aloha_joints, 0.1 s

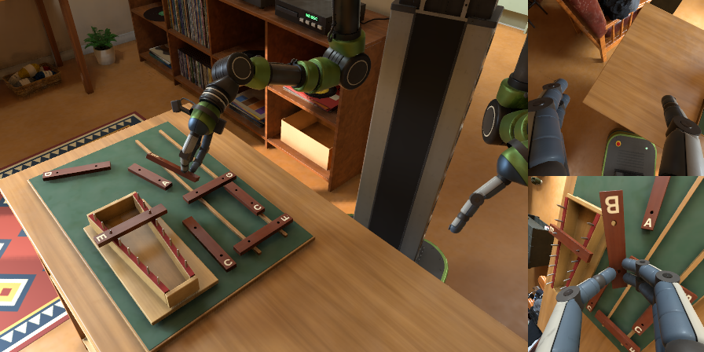R joints 28 -15 124 35 -51 126, 489 -375 123, 46 -19 -87, -88 -24 -41, 8, tips 0 -9 144, 12 17 147, -12 17 147. L joints 20 -3 137 49 -103 88, 491 261 237, 59 6 -81, 10 -100 0, 126, tips 0 75 145, 12 -74 147, -12 -74 147. Torso joints 643. Base. Camera 1075 168 752, -66 -38 -65, -50 86 0
[0.343, -0.061, 2.392, 0.852, -1.794, 1.529, 1.00, 0.000, 0.075, 0.145, 0.012, -0.074, 0.147, -0.012, -0.074, 0.147, 0.490, -0.263, 2.159, 0.609, -0.886, 2.205, 0.07, 0.000, -0.009, 0.144, 0.012, 0.017, 0.147, -0.012, 0.017, 0.147, 0.643, 0.000, 0.000, 0.000]

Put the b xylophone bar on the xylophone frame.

[0.344, -0.061, 2.392, 0.852, -1.794, 1.528, 1.00, 0.000, 0.075, 0.145, 0.012, -0.074, 0.147, -0.012, -0.074, 0.147, 0.398, -0.093, 2.050, 0.739, -1.069, 1.928, 0.00, 0.000, 0.020, 0.126, 0.012, -0.009, 0.135, -0.012, -0.009, 0.135, 0.643, 0.000, 0.000, 0.000]
